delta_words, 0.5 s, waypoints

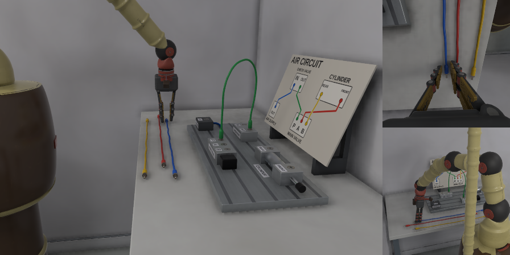R -104 329 1256, -2 99 13, -99 -1 -12, 24. Camera 1138, 0 29 96, 100 0 0

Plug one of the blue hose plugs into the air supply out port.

R down 4 tipaway 0
